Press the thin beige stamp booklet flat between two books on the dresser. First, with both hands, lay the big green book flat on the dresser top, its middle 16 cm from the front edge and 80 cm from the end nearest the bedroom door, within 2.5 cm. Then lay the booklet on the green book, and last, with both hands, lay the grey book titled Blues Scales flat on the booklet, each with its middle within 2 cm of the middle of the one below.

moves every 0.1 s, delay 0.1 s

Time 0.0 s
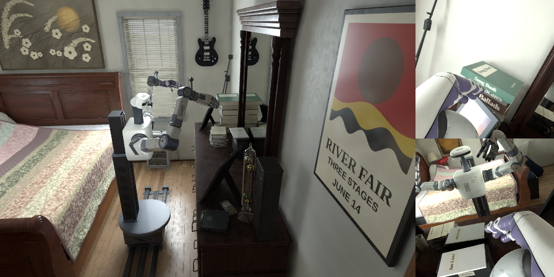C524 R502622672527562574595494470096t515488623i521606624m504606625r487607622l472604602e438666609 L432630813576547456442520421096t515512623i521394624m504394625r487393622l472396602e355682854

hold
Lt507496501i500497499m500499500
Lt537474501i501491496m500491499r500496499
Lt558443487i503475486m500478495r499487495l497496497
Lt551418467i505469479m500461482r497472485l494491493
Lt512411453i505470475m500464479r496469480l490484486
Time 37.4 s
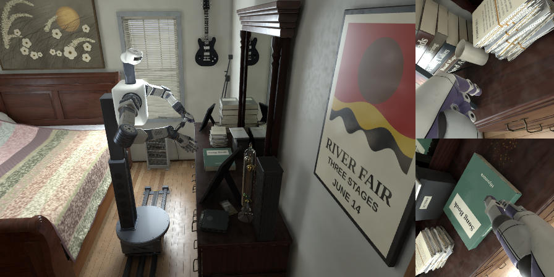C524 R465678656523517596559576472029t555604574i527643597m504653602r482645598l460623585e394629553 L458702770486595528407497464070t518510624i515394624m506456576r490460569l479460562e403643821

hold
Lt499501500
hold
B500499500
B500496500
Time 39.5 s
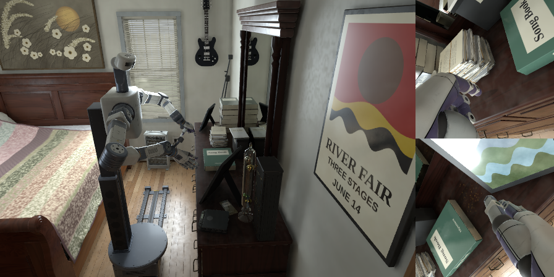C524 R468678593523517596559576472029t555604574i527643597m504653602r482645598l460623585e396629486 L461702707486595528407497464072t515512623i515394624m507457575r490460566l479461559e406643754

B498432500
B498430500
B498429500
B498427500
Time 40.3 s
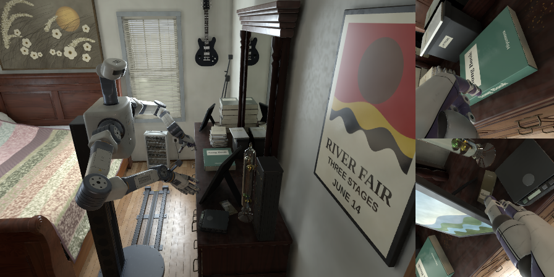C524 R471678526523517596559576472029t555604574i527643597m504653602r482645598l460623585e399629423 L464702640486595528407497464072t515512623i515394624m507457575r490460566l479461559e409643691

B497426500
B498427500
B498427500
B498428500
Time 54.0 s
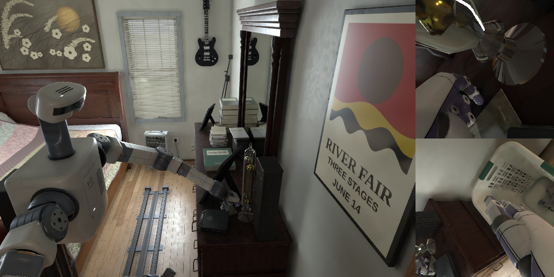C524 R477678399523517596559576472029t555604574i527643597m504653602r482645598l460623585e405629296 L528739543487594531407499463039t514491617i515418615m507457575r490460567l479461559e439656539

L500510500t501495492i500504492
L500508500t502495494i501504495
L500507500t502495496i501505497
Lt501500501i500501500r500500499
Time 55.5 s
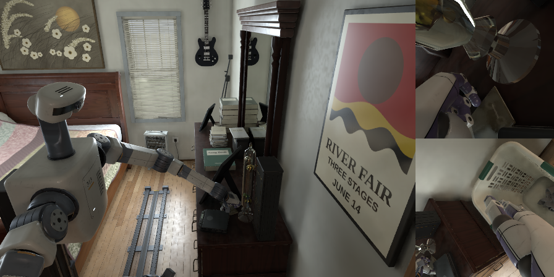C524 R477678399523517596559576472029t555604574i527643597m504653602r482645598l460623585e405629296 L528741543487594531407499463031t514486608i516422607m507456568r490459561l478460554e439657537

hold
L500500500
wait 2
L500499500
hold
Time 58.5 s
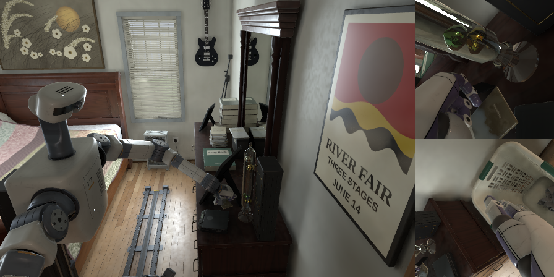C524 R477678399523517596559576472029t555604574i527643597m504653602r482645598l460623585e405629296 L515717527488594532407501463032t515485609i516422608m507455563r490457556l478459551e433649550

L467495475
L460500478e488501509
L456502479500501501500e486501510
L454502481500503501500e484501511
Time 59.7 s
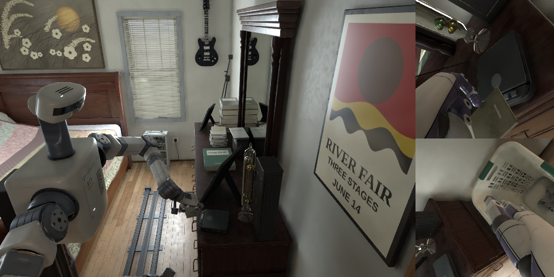C524 R477678399523517596559576472029t555604574i527643597m504653602r482645598l460623585e405630296 L474716512493594534402500480032t514485609i516422608m507455563r490457556l478459551e416649562

hold
hold
B500501500
B500505500
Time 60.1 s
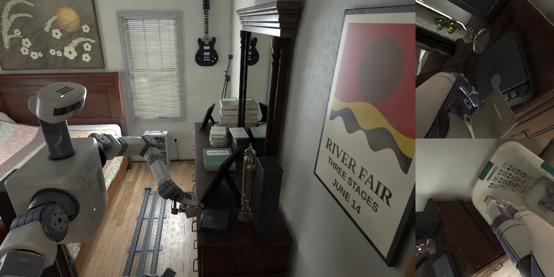C524 R477678399523517596559576472029t555604574i527643597m504653602r482645598l460623585e405630296 L474716512493594534402500479032t514485609i516422608m507455563r490457556l478459551e416649562

B500510500
B501516500
B501522500
B500527500
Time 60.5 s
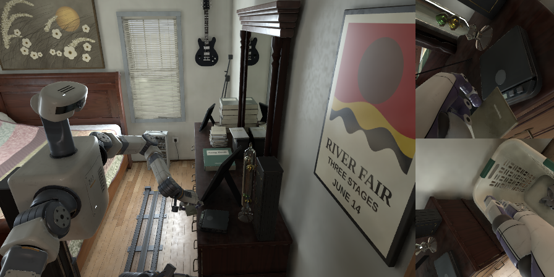C524 R477678405523517596559576472029t555604574i527643597m504653602r482645598l460623585e405630303 L474716518493594534402500479032t514485609i516422608m507455563r490457556l478459551e415649568

B501532500
B502537500
B501541500
B501545501
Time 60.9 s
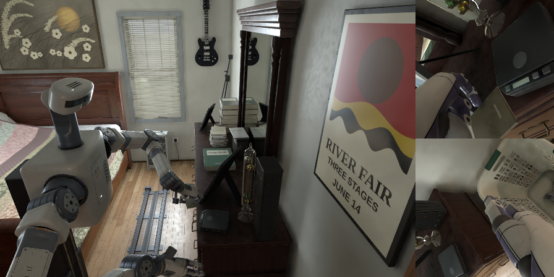C524 R476678424523517596559576472029t555604574i527643597m504653602r482645598l460623585e404630318 L474716536493594534402500479032t514485609i516422608m507455563r490457556l478459551e415649584

B502550501
B501554500
B501557500
B502560500
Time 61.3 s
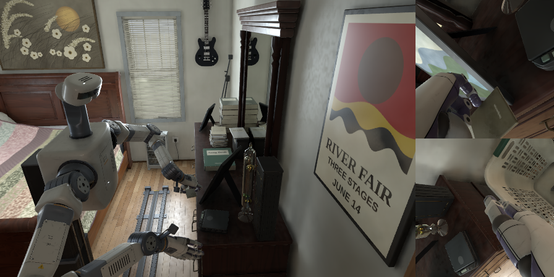C524 R475678445523517596559576472029t555604574i527643597m504653602r482645598l460623585e403630342 L472716557493594534402500479032t514485609i516422608m507455563r490457556l478459551e413649608

B502563500
B502566500
B502568501
B502570501
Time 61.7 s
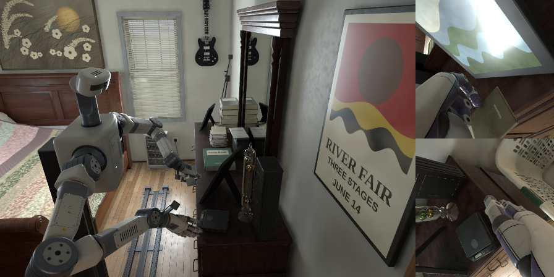C524 R474678474523517596559576472029t555604574i527643597m504653602r482645598l460623585e402630371 L471716586493594534402500479032t514485609i516422608m507455563r490457556l478459551e412649637

B502571500
B503573500
B503574500
B502573501
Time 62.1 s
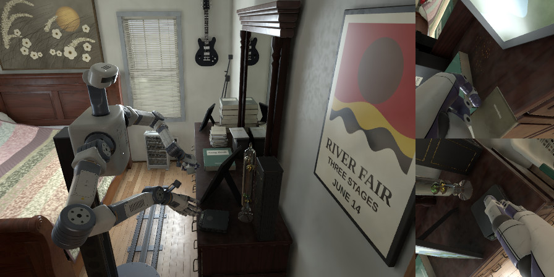C524 R472678506523517596559576472029t555604574i527643597m504653602r482645598l460623585e401630403 L470716618493594534402500479032t514485609i516422608m507455563r490457556l478459551e410649669

B502573501
B502572500
B502572500
B503571500
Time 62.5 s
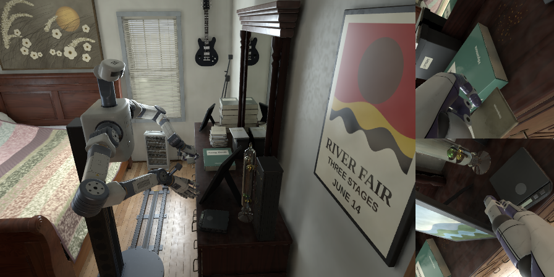C524 R470678538523517596559576472029t555604574i527643597m504653602r482645598l460623585e399630435 L468716650493594534402500479032t514485609i516422608m507455563r490457556l478459551e409649700

B503569501
B502565501
B502564500
B502561500
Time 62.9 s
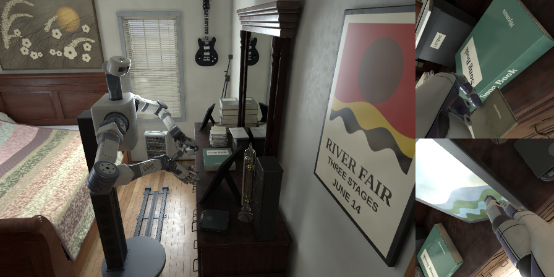C524 R470678568523517596559576472029t555604574i527643597m504653602r482645598l460623585e398630464 L467716680493594533402500479032t514485609i516422608m507455563r490457556l478459551e407649730

B502558500
B502553500
B502550500
B501546501
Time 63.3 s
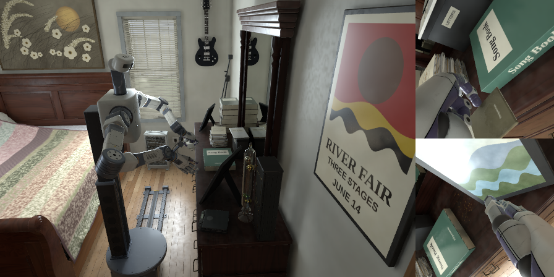C524 R468678592523518596559576472029t555604574i527643597m504653602r482645598l460623585e397630488 L465716704493594533402500479032t514485609i516422608m507455563r490457556l478459551e406649754

B501542500
B502537500
B501532500
B500527500
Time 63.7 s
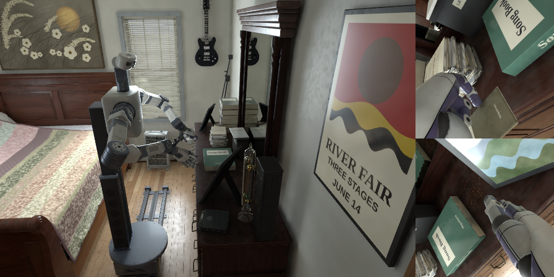C524 R467678609523518596559576472029t555604574i527643597m504653602r482645598l460623585e396630505 L464716721493594533402500479032t514485609i516422608m507455563r490457556l478459551e405649771

B501521500
B501516500
B500511500
B500505500
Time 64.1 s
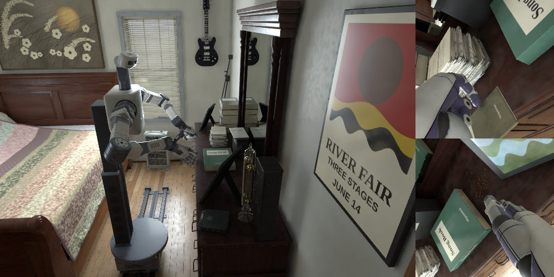C524 R467678616523517596559576472029t555604574i527643597m504653602r482645598l460623585e396630512 L464716729493594533402500479032t514485609i516422608m507455563r490457556l478459551e405649778

hold
hold
L503500496
L507500494500501500500
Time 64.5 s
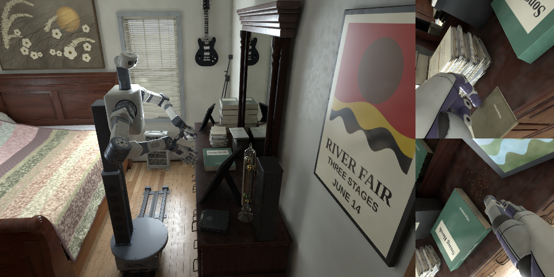C524 R467678616523517596559576472029t555604574i527643597m504653602r482645598l460623585e396630513 L464716728493594534402500479032t514485609i516422608m507455563r490457556l478459551e405649778

L512500490
L518500484500502500500
L524500477500503500500
L529500472500503500500
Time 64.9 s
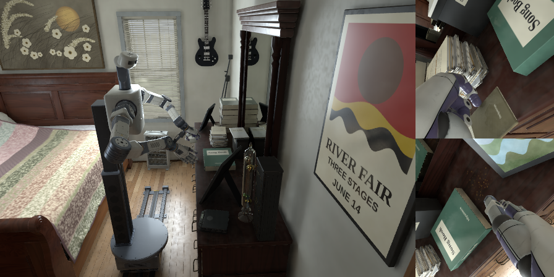C524 R467678616523517596559576472029t555604574i527643597m504653602r482645598l460623585e396630513 L471716722494594534402500482032t514485609i516422608m507455563r490457556l478459551e412652773

L533500469500503500500
L535500468500504500500e531506472
L535500467500504500500e530504471
L534500467500504499500t499494498e528504469
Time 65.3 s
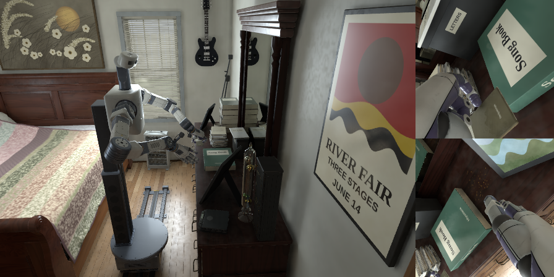C524 R467678616523517596559576472029t555604574i527643597m504653602r482645598l460623585e396630513 L486716708495594534401499487032t514485609i516422608m507455563r490457556l478459551e424655761

L534500467500504499500
L535500467500504499500
L535500467500504500500
L535500467500504500500
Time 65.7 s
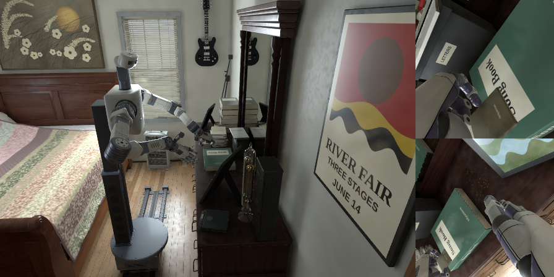C524 R467678616523517596559576472029t555604574i527643597m504653602r482645598l460623585e396630513 L500717694497594535400500492032t513485608i516422608m507455563r490457556l478459551e435657747

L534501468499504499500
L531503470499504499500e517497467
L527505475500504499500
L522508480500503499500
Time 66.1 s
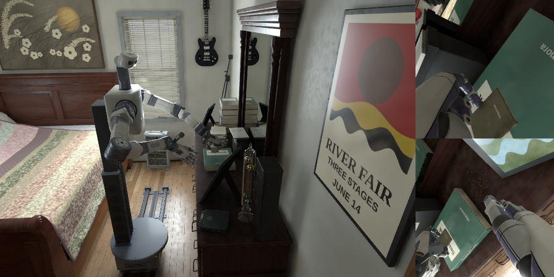C524 R467678616523517596559576472029t555604574i527643597m504653602r482645598l460623585e396630513 L514718682499594535400500498031t513485608i516422608m507455563r490457556l478459551e442656732

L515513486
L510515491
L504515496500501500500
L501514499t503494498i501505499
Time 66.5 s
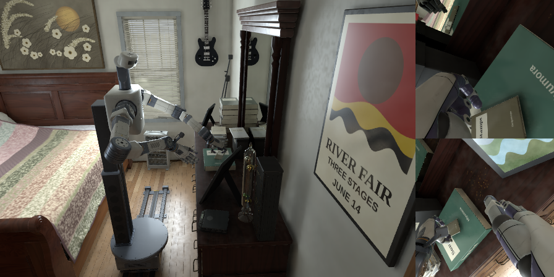C524 R467678616523517596559576472029t555604574i527643597m504653602r482645598l460623585e396630513 L519723677499594535400500499024t514480607i517427607m507455563r490457556l478459551e443658724

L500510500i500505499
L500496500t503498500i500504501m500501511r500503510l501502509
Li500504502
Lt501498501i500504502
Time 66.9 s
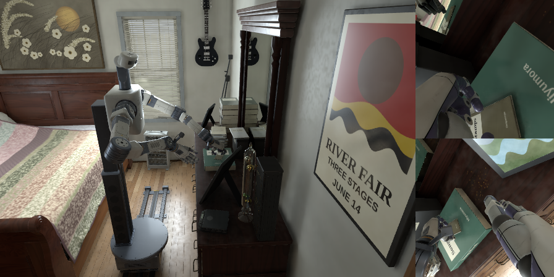C524 R467678616522517596559576472029t555604574i527643597m504653602r482645598l460623585e396629513 L519724677500594534400500500017t517476606i517432608m507457571r490460563l478461557e443658724

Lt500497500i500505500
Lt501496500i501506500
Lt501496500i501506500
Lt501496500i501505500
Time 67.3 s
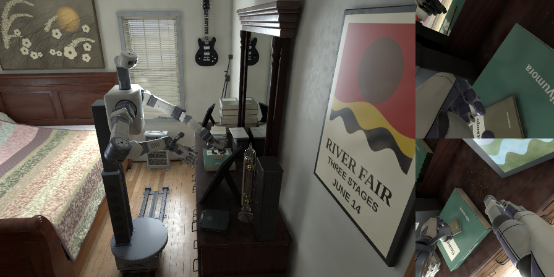C524 R467678616523517596559576472029t555604574i527643597m504653602r482645598l460623585e396630513 L519724677500594534400500500010t518473607i518439608m507456574r490460566l478461560e443658724

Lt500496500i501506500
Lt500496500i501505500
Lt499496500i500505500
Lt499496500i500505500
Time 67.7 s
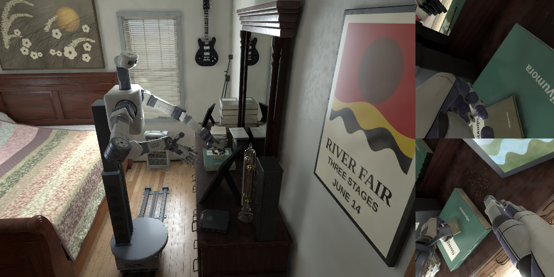C524 R467678616523517596559576472029t555604574i527643597m504653602r482645598l460623585e396630513 L518724677500594534400500500002t518468607i519445608m507456574r490460566l478461560e443658724

Lt500496500
Lt500498500i500500499
L500500501500502500500t500511500i498482500
L501500502500504500500t498520502i497475503
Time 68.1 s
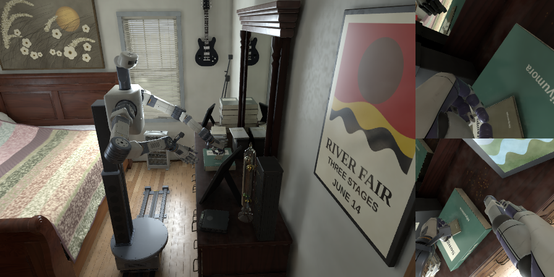C524 R467678616523517596559576472029t555604574i527643597m504653602r482645598l460623585e396630513 L519724677500594534400500501001t517466607i519444608m507456574r490460566l478461560e443658725

L502500505500509500500t497520506i497477506
L503500507499514500500t497512504i498484504
L504500509499517500500t498507503
L504499509499518500500t499504501
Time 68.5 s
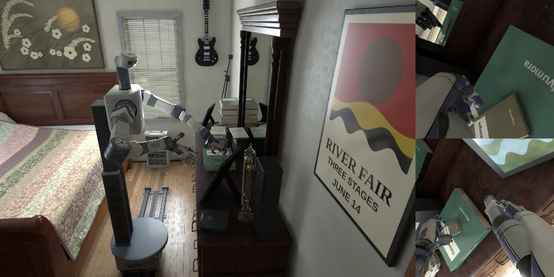C524 R467678616522517596559576472029t555604574i527643597m504653602r482645598l460623585e396630513 L520724680506594533402500519033t514486612i515419613m507456574r490460566l478461560e442657731

L503499507499515500500
L503499505499511500500t501501500
L502500503499506500500
hold
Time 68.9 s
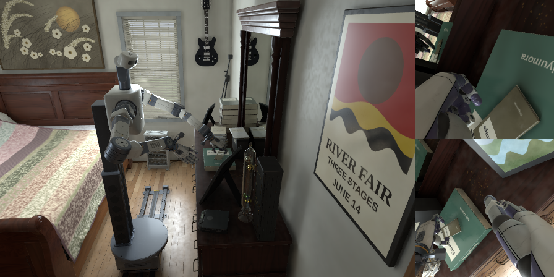C524 R467678616523517596559576472029t555604574i527643597m504653602r482645598l460623585e396629513 L521724682512594531406500535036t515488612i515418613m507456574r490460566l478461560e440656737

hold
Lt500501501i500499502
L500501500t500505507i500497507
L500502499500501501500t500504507
L500504499i500497505
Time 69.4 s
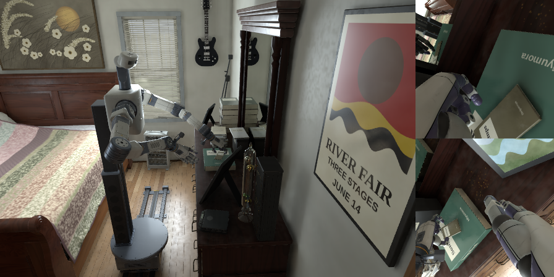C524 R467678616523517596559576472029t555604574i527643597m504653602r482645598l460623585e396630513 L521724682512594531406500535041t515491616i515415618m507456574r490460566l478461560e440656737

L500505500
L500506500
L500506500t500501500
L499506500t500501501e501500499
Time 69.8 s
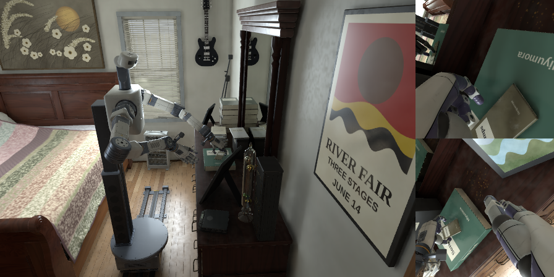C524 R467678616523517596559576472029t555604574i527643597m504653602r482645598l460623585e396630513 L521726682511595531407499536043t515493619i515413621m507456574r490460566l478461560e440657736

L499506500
L500506500
L500506500
L500500500t499500500
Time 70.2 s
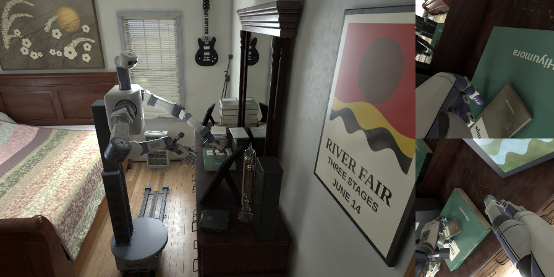C524 R467678616523517596559576472029t555604574i527643597m504653602r482645598l460623585e396630513 L521728682511595531407500536044t515494620i515413621m507456574r490460566l478461560e440657735

hold
Lt500501500
Lt501500500
Li500499500
